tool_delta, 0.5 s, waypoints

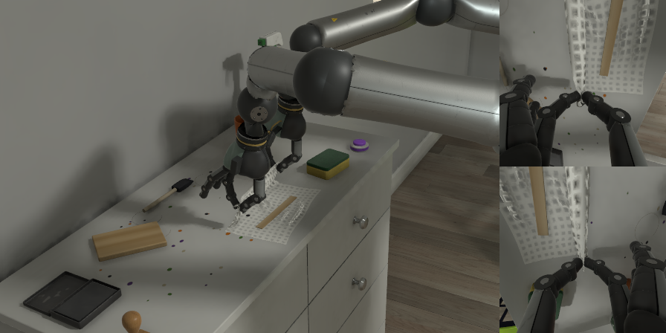R 25 719 1426, -21 97 13, -89 -24 38, 0, tips 0 -9 146, 23 78 145, 0 7 148, -23 86 142. L -57 711 1238, -19 97 12, 81 23 -53, 0, tips 0 8 146, 23 -77 145, 0 -9 148, -23 -77 145. Camera 776, -2 45 89, 100 5 0

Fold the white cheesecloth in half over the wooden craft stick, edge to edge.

R500498500501500500500t500511495i500501499m500484493r500500500 L500504500498500500501t500490496i500500500m500515493r500500500
